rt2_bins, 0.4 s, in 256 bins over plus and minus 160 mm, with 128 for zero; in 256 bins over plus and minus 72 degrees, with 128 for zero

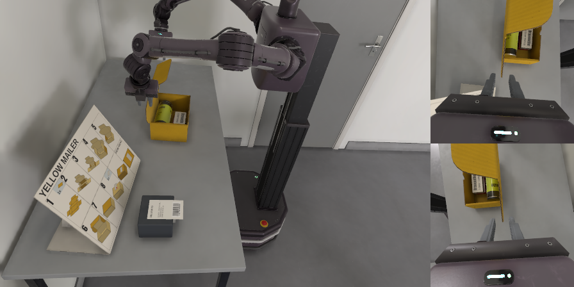R 572 -207 256, 0 42 -91, 100 -1 0, 30. L 572 211 255, 0 -42 -91, -100 0 0, 30. Base. Camera 382 1131 855, -8 -76 -64, -99 2 11

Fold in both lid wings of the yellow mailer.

0 127 128 128 128 128 128 185 128 128 128 128 128 128 186 128 128 128
